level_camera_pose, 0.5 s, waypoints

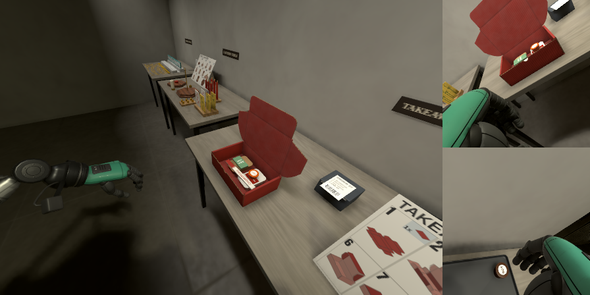R 777 389 139, 6 100 -3, 96 -6 -26, 60, tips 15 9 125, 21 84 125, 4 84 126, -12 85 121, -28 86 109. L -279 419 295, 13 99 11, -76 17 -62, 21, tips 15 -29 124, 21 -65 125, 4 -65 125, -13 -65 121, -27 -67 109. Base. Head -5 35. Camera 1362, 0 63 77, 100 -1 0
R694597285506600497596494474060t500500500i500500500m500500500r500500500l500500500 L430605324513599511424517438021t500500500i500500500m500500500r500500500l500500500 B500500500 E500500

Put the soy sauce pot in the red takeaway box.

R709611275508600494596491474060t499500500r500501500
